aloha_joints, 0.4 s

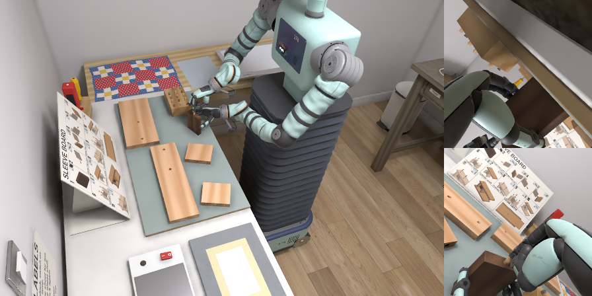R joints 19 26 -49 123 12 -95 92, 410 -77 979, 35 9 -93, 94 -3 35, 0, tips 18 37 67, 14 42 105, 5 37 63. L joints 29 3 -80 77 -40 -80 35, 411 -81 918, 92 38 -8, -38 92 1, 64, tips 12 2 104, 17 -74 106, 3 -75 105. Torso joints 370. Base. Camera 746 980 1867, -29 -65 -70, -93 36 5
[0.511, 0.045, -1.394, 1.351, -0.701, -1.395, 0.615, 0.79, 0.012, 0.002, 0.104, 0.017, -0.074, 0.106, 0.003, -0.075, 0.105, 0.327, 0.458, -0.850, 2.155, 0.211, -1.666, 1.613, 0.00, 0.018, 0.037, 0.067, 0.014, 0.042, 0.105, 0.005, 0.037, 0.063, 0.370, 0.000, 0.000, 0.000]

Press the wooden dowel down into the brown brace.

[0.512, 0.045, -1.392, 1.352, -0.696, -1.394, 0.609, 0.61, 0.014, -0.038, 0.099, 0.017, -0.048, 0.102, 0.003, -0.061, 0.103, 0.323, 0.465, -0.868, 2.120, 0.196, -1.633, 1.619, 0.00, 0.018, 0.038, 0.068, 0.015, 0.038, 0.104, 0.005, 0.037, 0.063, 0.369, 0.000, 0.000, 0.000]
